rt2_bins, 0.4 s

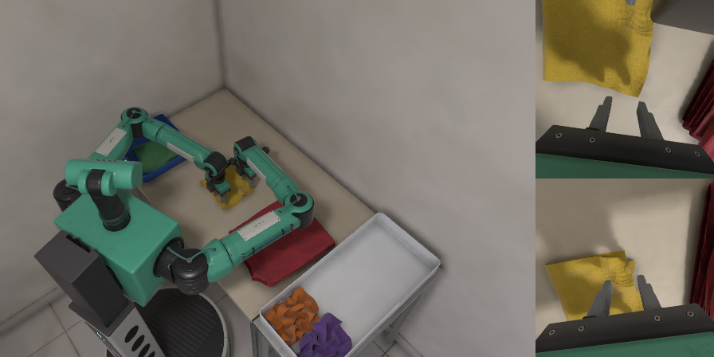R 611 -75 72, -1 0 -100, -30 -95 0, 40. L 483 -24 70, -1 0 -100, -31 -95 0, 40. Base. Camera -299 -758 1543, 52 33 -79, 54 -84 0

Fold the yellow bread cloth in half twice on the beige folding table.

0 128 127 125 128 128 128 162 129 126 125 129 127 128 154 128 128 128
